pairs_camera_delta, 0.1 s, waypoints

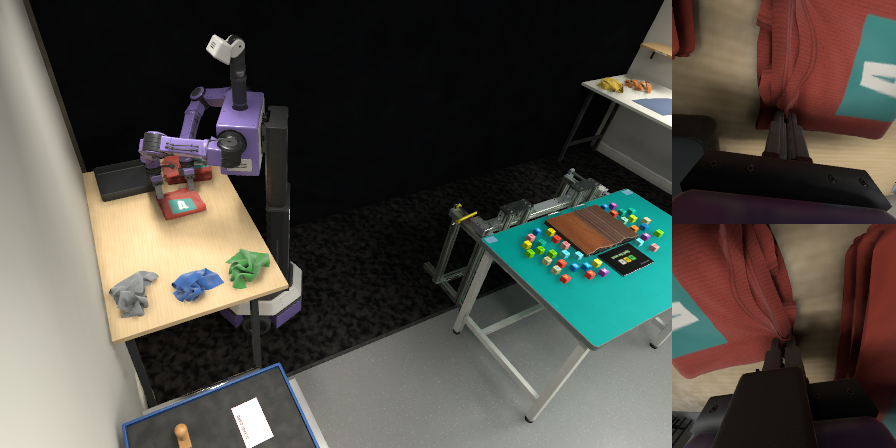R -732 -182 2268, -2 85 53, -41 -49 77, 8. L -859 -138 2192, 2 87 50, 49 42 -76, 4. Base. Camera 2219, 8 -75 -65

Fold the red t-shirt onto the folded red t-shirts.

R: position x=+0 y=+2 z=+2 rotation rx=+1.0 ry=+0.3 rz=+0.4 grip=-3 | L: position x=-1 y=-7 z=-3 rotation rx=-2.0 ry=+0.6 rz=-0.9 grip=-4 | base forward=+0 left=+0 turn_left=+0.0
